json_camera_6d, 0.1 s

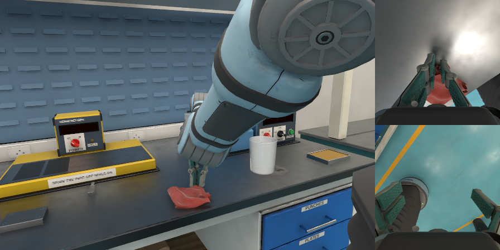R 840 56 433, 4 98 21, 93 4 -37, 120. L 32 166 718, -5 97 25, 87 16 -46, 10. Camera 339, -4 -98 -21
{"right": {"position": [0.840, 0.056, 0.433], "rotation": [0.372, -0.208, 0.905, 0.928, 0.043, -0.371], "gripper": 0.120}, "left": {"position": [0.032, 0.166, 0.718], "rotation": [0.483, -0.201, 0.852, 0.874, 0.162, -0.458], "gripper": 0.010}}

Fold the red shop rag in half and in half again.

{"right": {"position": [0.840, 0.056, 0.433], "rotation": [0.372, -0.209, 0.905, 0.928, 0.043, -0.371], "gripper": 0.120}, "left": {"position": [0.028, 0.152, 0.716], "rotation": [0.483, -0.204, 0.852, 0.876, 0.108, -0.471], "gripper": 0.022}}
